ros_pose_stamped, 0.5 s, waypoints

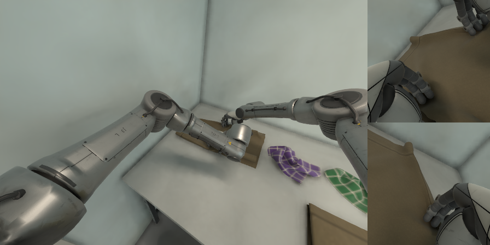R 817 -170 819, 1 1 -100, 77 64 1, 56, tips 12 12 134, 25 84 136, 7 84 135, -11 83 132. L 649 -92 818, 2 1 -100, -77 -64 -2, 52, tips 13 -18 134, 25 -86 135, 6 -86 135, -11 -83 132. Base. Head 9 40. Camera 139 12 1411, 75 11 -65, 15 -99 0
right_pose: {position: {x: 0.8170, y: -0.1701, z: 0.8191}, orientation: {x: 0.424, y: 0.906, z: 0.005, w: 0.004}}
right_gripper: {position: 0.0558}
right_thumb: {thumb_x: 0.0123, thumb_y: 0.0121, thumb_z: 0.1341}
right_index: {index_x: 0.0250, index_y: 0.0839, index_z: 0.1355}
right_middle: {middle_x: 0.0067, middle_y: 0.0844, middle_z: 0.1355}
right_ring: {ring_x: -0.0111, ring_y: 0.0829, ring_z: 0.1317}
left_pose: {position: {x: 0.6491, y: -0.0917, z: 0.8180}, orientation: {x: -0.906, y: 0.424, z: -0.004, w: 0.009}}
left_gripper: {position: 0.0517}
left_thumb: {thumb_x: 0.0132, thumb_y: -0.0178, thumb_z: 0.1337}
left_index: {index_x: 0.0249, index_y: -0.0858, index_z: 0.1353}
left_middle: {middle_x: 0.0065, middle_y: -0.0855, middle_z: 0.1348}
left_ring: {ring_x: -0.0114, ring_y: -0.0827, ring_z: 0.1318}
base: {forward: 0.0000, left: 0.0000, turn_left: 0.000}
head: {pan: 0.150, tilt: 0.700}

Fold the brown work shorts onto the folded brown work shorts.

right_pose: {position: {x: 0.8167, y: -0.1705, z: 0.8145}, orientation: {x: 0.424, y: 0.906, z: 0.005, w: 0.003}}
right_gripper: {position: 0.0407}
right_thumb: {thumb_x: 0.0134, thumb_y: 0.0187, thumb_z: 0.1341}
right_index: {index_x: 0.0250, index_y: 0.0742, index_z: 0.1356}
right_middle: {middle_x: 0.0068, middle_y: 0.0755, middle_z: 0.1354}
right_ring: {ring_x: -0.0111, ring_y: 0.0714, ring_z: 0.1317}
left_pose: {position: {x: 0.6480, y: -0.0930, z: 0.8139}, orientation: {x: -0.906, y: 0.424, z: -0.001, w: 0.004}}
left_gripper: {position: 0.0400}
left_thumb: {thumb_x: 0.0146, thumb_y: -0.0233, thumb_z: 0.1337}
left_index: {index_x: 0.0250, index_y: -0.0783, index_z: 0.1354}
left_middle: {middle_x: 0.0066, middle_y: -0.0791, middle_z: 0.1347}
left_ring: {ring_x: -0.0114, ring_y: -0.0723, ring_z: 0.1311}
base: {forward: 0.0000, left: 0.0001, turn_left: 0.000}
head: {pan: 0.152, tilt: 0.702}
